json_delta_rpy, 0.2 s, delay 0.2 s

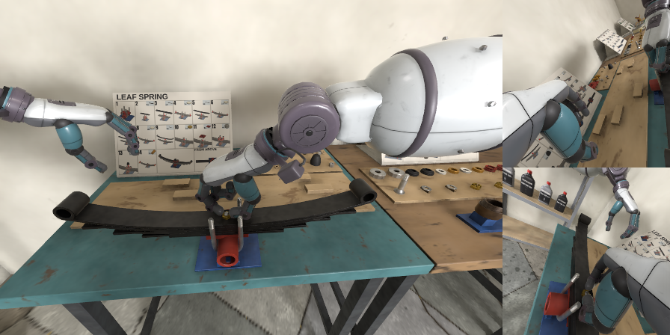R 575 25 97, 2 7 -100, 37 93 7, 3, tips 23 41 134, 27 73 136, 9 56 78. L 719 298 169, 17 -20 -97, -63 73 -26, 57, tips 21 -19 153, 30 -97 155, 6 -96 155. Base. Head -4 31. Camera 270 -6 394, 85 -6 -52, -7 -100 0

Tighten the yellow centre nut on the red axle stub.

{"right": {"grip": 0.04, "thumb": {"thumb_x": 0.0, "thumb_y": -1.2, "thumb_z": 0.0}, "index": {"index_x": -0.2, "index_y": 1.3, "index_z": 0.1}}}
